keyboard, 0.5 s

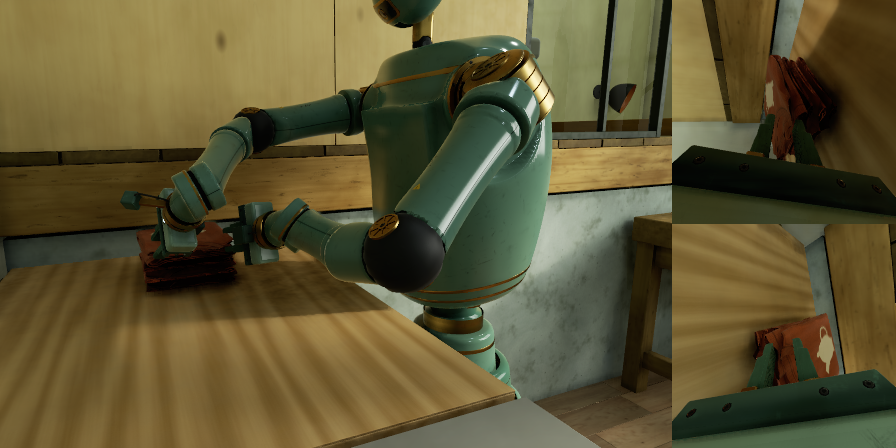R -334 211 874, -57 57 60, -25 -81 53, 26. L -211 213 926, -69 26 67, 13 96 -25, 26. Base. Camera 1111, 0 19 98, 100 1 0

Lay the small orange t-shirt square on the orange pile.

R> d13 r15 s21 k2 l1 L> d13 r15 s22 k1 l1
